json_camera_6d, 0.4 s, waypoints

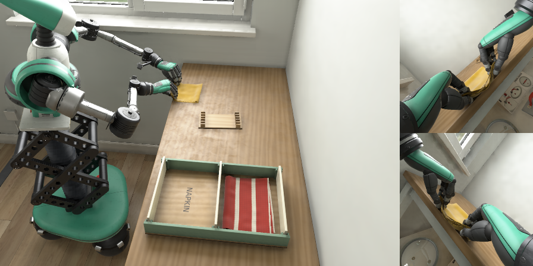R -136 -196 1673, 51 46 73, 75 -65 -11, 0, tips 15 39 126, 21 54 127, 3 53 127, -13 48 122, -28 49 109. L -124 -265 1753, 48 82 31, -70 14 70, 0, tips 16 -38 126, 22 -53 126, 6 -53 126, -13 -47 122, -28 -49 109. Base. Camera 975, 0 -75 -66
{"right": {"position": [-0.136, -0.196, 1.673], "rotation": [-0.426, -0.600, 0.677, 0.749, -0.654, -0.109], "gripper": 0.000, "thumb": [0.015, 0.039, 0.126], "index": [0.021, 0.054, 0.127], "middle": [0.003, 0.053, 0.127], "ring": [-0.013, 0.048, 0.122], "little": [-0.028, 0.049, 0.109]}, "left": {"position": [-0.124, -0.265, 1.753], "rotation": [-0.529, 0.556, -0.642, -0.701, 0.141, 0.699], "gripper": 0.000, "thumb": [0.016, -0.038, 0.126], "index": [0.022, -0.053, 0.126], "middle": [0.006, -0.053, 0.126], "ring": [-0.013, -0.047, 0.122], "little": [-0.028, -0.049, 0.109]}, "base": [0.000, 0.000, 0.000]}

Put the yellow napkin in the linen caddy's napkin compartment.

{"right": {"position": [-0.136, -0.197, 1.672], "rotation": [-0.426, -0.600, 0.677, 0.749, -0.654, -0.108], "gripper": 0.000, "thumb": [0.021, 0.086, 0.099], "index": [0.018, 0.027, 0.113], "middle": [0.005, 0.037, 0.119], "ring": [-0.013, 0.047, 0.122], "little": [-0.027, 0.049, 0.109]}, "left": {"position": [-0.124, -0.265, 1.753], "rotation": [-0.529, 0.556, -0.641, -0.701, 0.140, 0.699], "gripper": 0.000, "thumb": [0.021, -0.084, 0.099], "index": [0.018, -0.026, 0.113], "middle": [0.005, -0.039, 0.118], "ring": [-0.013, -0.047, 0.122], "little": [-0.028, -0.049, 0.109]}, "base": [0.000, 0.000, 0.000]}
